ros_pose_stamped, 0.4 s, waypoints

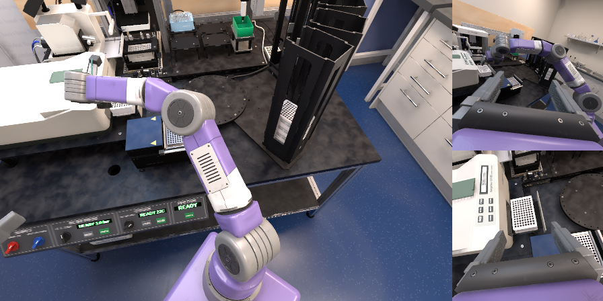R 665 -333 259, 47 -48 -74, -71 -70 0, 93. L 420 49 423, 3 -100 -7, -100 -3 8, 94. Camera 10 -59 810, 31 -46 -83, -83 -56 0
right_pose: {position: {x: 0.6652, y: -0.3328, z: 0.2587}, orientation: {x: 0.860, y: -0.357, z: 0.335, w: 0.142}}
right_gripper: {position: 0.0932}
left_pose: {position: {x: 0.4201, y: 0.0493, z: 0.4233}, orientation: {x: 0.543, y: -0.490, z: 0.470, w: 0.495}}
left_gripper: {position: 0.0940}

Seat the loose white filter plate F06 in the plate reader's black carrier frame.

finished: true
